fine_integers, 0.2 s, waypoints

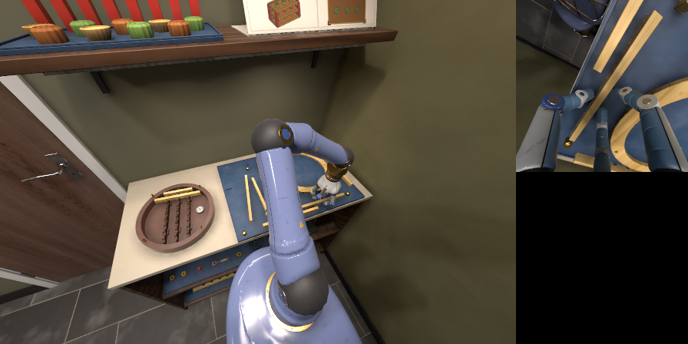R 336 -297 882, 0 0 -100, 100 -1 0, 27, tips 0 -22 147, 18 11 147, -18 11 146. Base. Camera 15 124 1531, 65 -23 -73, -33 -94 0
33649,-29705,88186,-22353,-22031,-27,2707,0,-2213,14681,1822,1064,14666,-1847,1074,14649,0,0,0

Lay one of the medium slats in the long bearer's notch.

33741,-29705,87849,-22360,-22034,-31,2700,0,-2242,14710,1835,1061,14662,-1815,1058,14644,-5,16,0
